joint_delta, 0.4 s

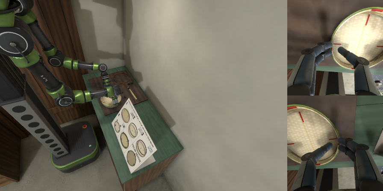R joints -4 4 75 40 -80 85, 476 -125 60, 0 -1 -100, 2 -100 1, 13, tips 0 -15 145, 12 15 147, -12 14 147. L joints -16 5 73 41 -70 96, 469 36 59, 0 0 -100, 2 -100 0, 14, tips 0 16 145, 12 -15 147, -12 -15 147. Torso joints 816. Base. Camera 253 -890 1035, 38 56 -74, 88 -47 10

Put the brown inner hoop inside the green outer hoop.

R500497511499493505499t500499501i500500500m500501500 L501498509499494505499t500500501i500501500m500501500 B500500500
